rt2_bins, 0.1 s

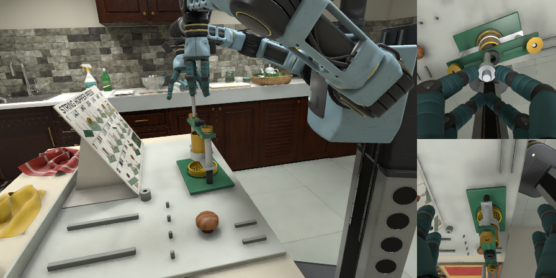R 528 -71 241, -10 24 -97, -92 -38 0, 112, tips 18 -66 131, 19 66 131, -19 66 131, -19 -66 131. L 446 98 281, 0 1 -100, 14 -99 -1, 14, tips 19 15 131, 19 -15 131, -19 -7 131, -19 4 131. Base. Camera 295 754 377, 19 -92 -34, -98 -18 -4

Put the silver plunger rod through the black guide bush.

0 128 128 128 128 128 128 0 128 128 128 128 128 128 128 128 128 128 128 128 127 127 126 128 128 128 255 128 128 128 128 128 128 128 128 128 128 128 128 128 128 128
